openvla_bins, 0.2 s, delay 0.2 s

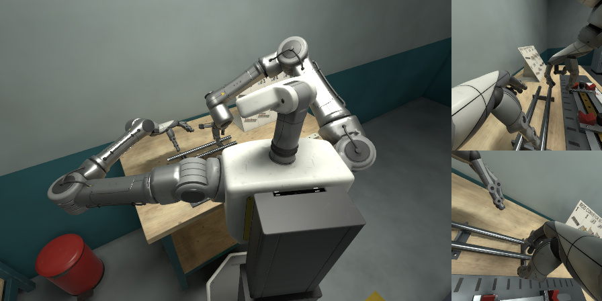R -41 -50 1088, 1 75 66, -12 -66 74, 37, tips 14 24 134, 26 77 136, 7 77 136, -11 44 71. L -197 -55 1073, 58 62 53, -39 78 -48, 104, tips 9 10 133, 25 -112 135, 6 -113 135, -11 -113 131. Base. Camera 815, -1 -75 -66

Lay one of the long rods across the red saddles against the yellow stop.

111 127 131 128 107 110 90 128 128 128 128 128 128 128 128 128 128 128 128 128 128 128 128 128 128 255 128 128 128 128 128 128 128 128 128 128 128 128 128 128 128
